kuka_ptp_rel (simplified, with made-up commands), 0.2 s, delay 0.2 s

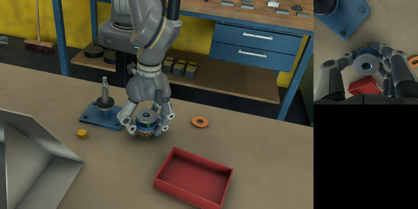R joints -14 32 20 98 -30 61 -116, 549 277 29, 0 0 -100, -76 65 0, 52, tips 0 -38 175, 30 22 177, 0 38 178, -30 22 178. Torso joints 705. Camera 1144 482 565, -77 -23 -59, -34 94 8

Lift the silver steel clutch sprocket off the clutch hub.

PTP_REL {A1 0.00, A2 0.14, A3 -0.03, A4 -0.05, A5 -0.02, A6 -0.10, A7 0.02}
GRIP(59.5)
SET_thumb({thumb_x 0.0, thumb_y -19.3, thumb_z 4.1})
SET_index({index_x 0.0, index_y 11.5, index_z 2.4})
SET_middle({middle_x 0.0, middle_y 13.5, middle_z 2.0})
SET_ring({ring_x 0.0, ring_y 11.5, ring_z 2.7})
